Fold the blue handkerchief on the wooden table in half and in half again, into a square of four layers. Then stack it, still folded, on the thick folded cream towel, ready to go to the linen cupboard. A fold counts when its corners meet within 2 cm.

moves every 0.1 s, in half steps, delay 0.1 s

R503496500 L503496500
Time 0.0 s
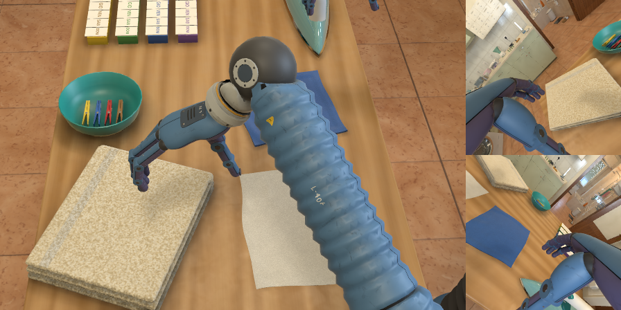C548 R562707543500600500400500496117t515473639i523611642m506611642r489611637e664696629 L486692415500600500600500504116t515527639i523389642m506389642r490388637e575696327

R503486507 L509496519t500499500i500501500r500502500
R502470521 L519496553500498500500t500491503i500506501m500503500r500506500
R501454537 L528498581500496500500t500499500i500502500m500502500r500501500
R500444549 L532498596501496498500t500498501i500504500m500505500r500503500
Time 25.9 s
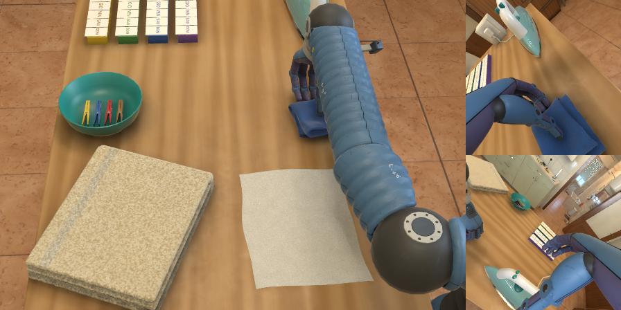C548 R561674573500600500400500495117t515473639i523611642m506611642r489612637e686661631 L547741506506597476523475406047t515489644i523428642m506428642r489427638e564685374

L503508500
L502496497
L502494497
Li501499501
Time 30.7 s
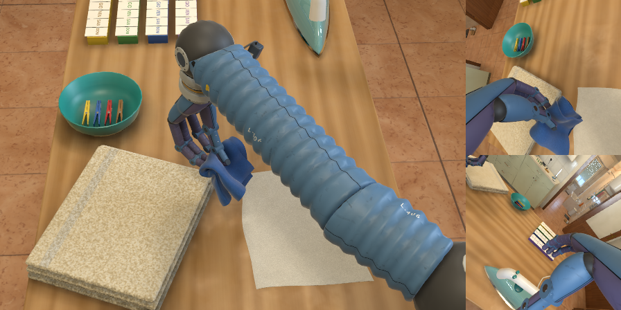C548 R561674573500600500400500496117t515473639i523611642m506611642r489612637e686661631 L495712439539588472571452449013t512471644i523445642m506443642r489447639e569665346

L413502429499468502500
L410504444499466502500t504483499
L411506459499468502500
L427518482499480504500e486510568
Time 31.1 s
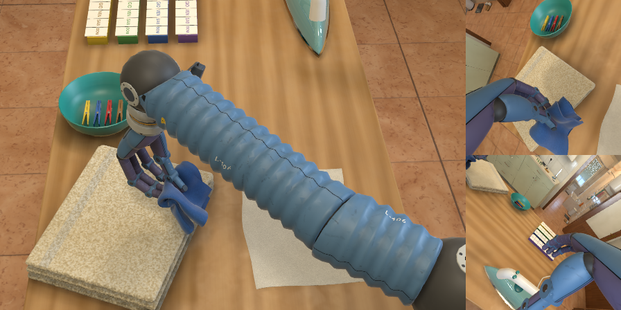C548 R561674573500600500400500496117t515473639i523611642m506611642r489612637e686661631 L476713426545588482581452467013t512471644i523445642m506443642r489447639e568666349

L443530501500492507500
L456540513500498507500i499509497
L464548516501500506500r501503499
L471544514501500506500
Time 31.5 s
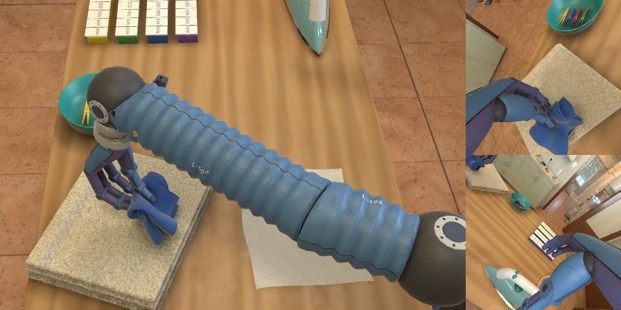C548 R561674573500600500400500496117t515473639i523611642m506611642r489612637e686660631 L463722427543589486584454472012t512471644i523445642m506443643r489447639e565671363

L476536510503500507500
L480532508503500507500
L482528504501500506500
L490514503
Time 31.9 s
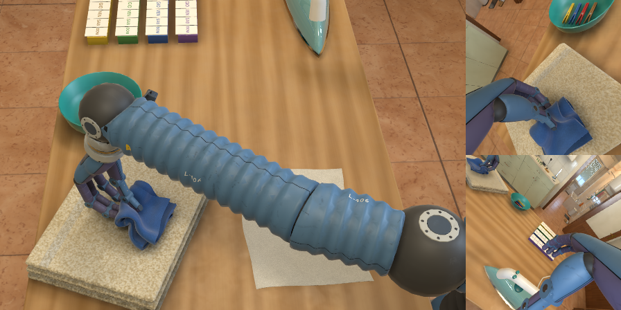C548 R561674573500600500400500496117t515473639i523611642m506611642r489612637e686660631 L458729429540591487586458471012t512471644i523445642m506443643r490447639e565674367

L499504502m500507497
hold
hold
hold
L502496497503500507500t503484499i498508497m500506498
